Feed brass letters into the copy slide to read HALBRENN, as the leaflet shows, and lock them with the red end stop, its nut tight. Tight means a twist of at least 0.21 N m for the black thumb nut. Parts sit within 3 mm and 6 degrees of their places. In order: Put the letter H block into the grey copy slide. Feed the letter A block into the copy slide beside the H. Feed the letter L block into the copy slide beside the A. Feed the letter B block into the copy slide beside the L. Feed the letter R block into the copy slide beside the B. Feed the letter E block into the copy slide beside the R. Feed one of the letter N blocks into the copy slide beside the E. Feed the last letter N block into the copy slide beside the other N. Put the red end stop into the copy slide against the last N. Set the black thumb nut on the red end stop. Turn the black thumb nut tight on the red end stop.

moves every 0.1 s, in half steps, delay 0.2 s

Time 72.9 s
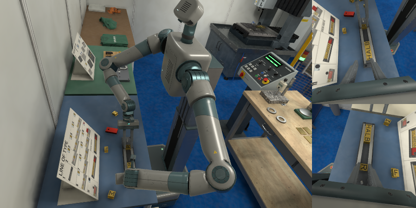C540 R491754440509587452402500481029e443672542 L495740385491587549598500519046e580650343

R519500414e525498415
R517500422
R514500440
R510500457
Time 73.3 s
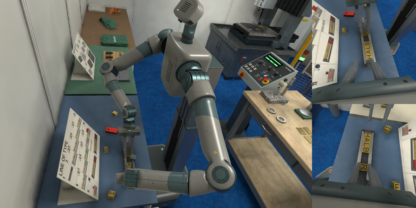C540 R493754426509587452402500481029e447672528 L495740385491587549598500519046e579650343

R507500473
R505500483
hold
R503498496
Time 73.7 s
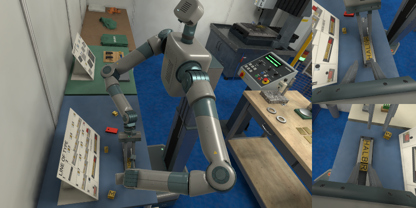C540 R495754418509587452402500481029e450672522 L495740385491587549598500519046e579650343

hold
R502498498498500500517
hold
hold
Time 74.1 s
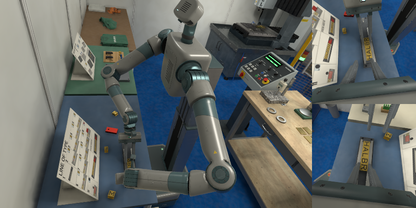C540 R495754417509587452402500481036e450672522 L495740385491587549598500519046e579650343

R502496502500500500500
R501496504
hold
hold
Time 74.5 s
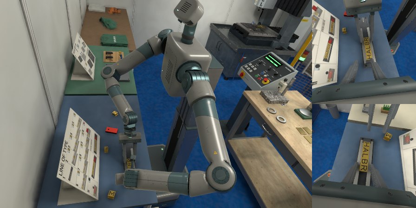C540 R495754417509587452402500481046e450672522 L495740385491587549598500519046e580650343

hold
R500468512500504500500
R499444528500510500500
R496440560502524500500e478490541
R495462591504536501500e484512560
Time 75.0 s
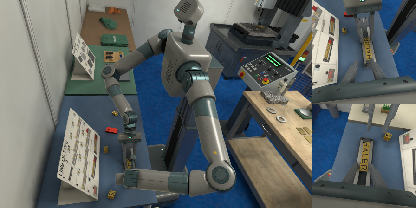C540 R495751418509587451402500482046e448671523 L495740385491587549598500519046e580650343

R491484608506544501500e494532572
R492498615506546499500e503544578
R492502617506546499500e509546579
R492504617506548499500e513546578
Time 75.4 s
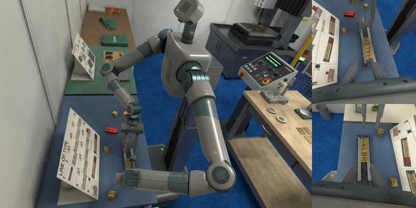C540 R494745433499588453400500503046e447675535 L495740385491587549598500519046e580650343

R492506617506548499500e518546577
R493506619506548499500e520544577
R493506619506548499500e522542578
R493506619506548499500e524540578
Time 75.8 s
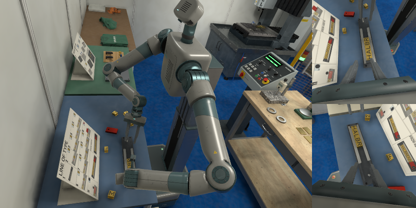C540 R492746452487590458405501531046e449683549 L495740385491587549598500519046e580650343

R493506619504548499500e527536579
R493506621504546499500e527530583
R495506621505546497500e509506569
R495504619507546497500e482476541
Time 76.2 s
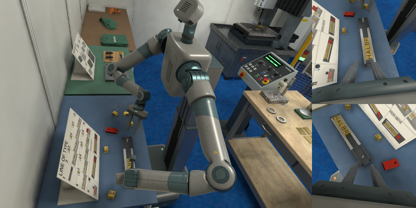C540 R491747473477591465418501557046e454689564 L495740385491587549598500519046e579650343

R494504613505546497500e462452519
R495504601505540497500e458446508
R497502569504528499500e471464502
R499500536e484480497
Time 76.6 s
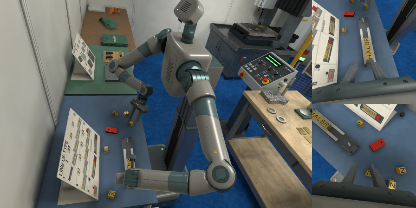C540 R490747493470592474436501577046e450684571 L495740385491587549598500519046e579650343

R502500513
hold
hold
hold
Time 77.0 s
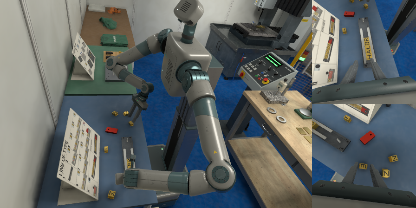C540 R489748499469593479443500582046e448682570 L495740385491587549598500519046e579650343

hold
R502514500498500498500e485482485
R502530500e472464464
R500540500e462450442
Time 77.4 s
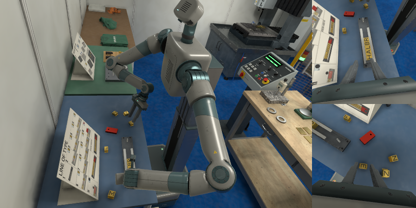C540 R489748499469593479443500582046e447681570 L495740385491587549598500519046e579650343

R500540500e463446430
R500532502e471454437
R499522504e482466456
R501510504e490480476
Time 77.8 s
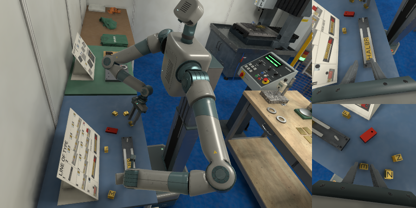C540 R489755498469593478443501582046e442673559 L495740385491587549598500519046e579650343

hold
hold
hold
hold
